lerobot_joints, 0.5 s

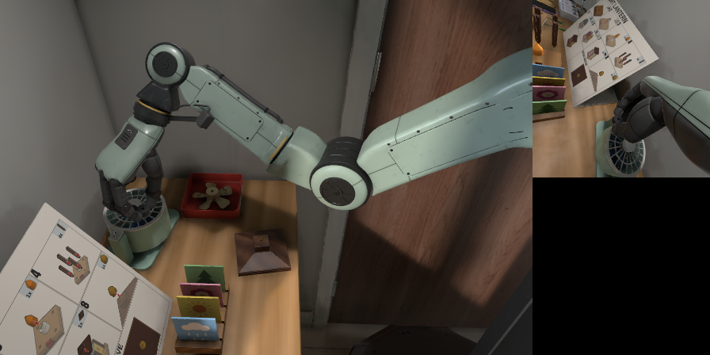R joints 20 40 80 34 -101 -54, 720 -101 909, 0 0 -100, 68 73 0, 14, tips 19 39 149, 30 74 150, 9 70 150, -13 50 72. Torso joints 570. Base. Camera 466 412 1426, 3 -76 -65, -100 -4 0
{"j1.pos": 19.8, "j2.pos": 40.2, "j3.pos": 80.1, "j4.pos": 34.4, "j5.pos": -101.4, "j6.pos": -54.0, "grip.pos": 12, "thumb_x.pos": 19.3, "thumb_y.pos": 39.1, "thumb_z.pos": 148.6, "index_x.pos": 30.4, "index_y.pos": 74.5, "index_z.pos": 150.5, "middle_x.pos": 8.5, "middle_y.pos": 70.4, "middle_z.pos": 149.6, "ring_x.pos": -13.3, "ring_y.pos": 49.5, "ring_z.pos": 72.4, "t1.pos": 570.2, "forward.pos": 0.0, "left.pos": 0.0, "turn_left.pos": 0.0}

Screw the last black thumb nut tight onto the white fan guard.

{"j1.pos": 18.6, "j2.pos": 44.2, "j3.pos": 72.1, "j4.pos": 34.2, "j5.pos": -98.5, "j6.pos": -56.6, "grip.pos": 0, "thumb_x.pos": 19.4, "thumb_y.pos": 43.8, "thumb_z.pos": 147.0, "index_x.pos": 29.9, "index_y.pos": 71.4, "index_z.pos": 149.7, "middle_x.pos": 8.4, "middle_y.pos": 68.8, "middle_z.pos": 149.6, "ring_x.pos": -13.3, "ring_y.pos": 49.5, "ring_z.pos": 72.3, "t1.pos": 570.2, "forward.pos": 0.0, "left.pos": 0.0, "turn_left.pos": 0.0}
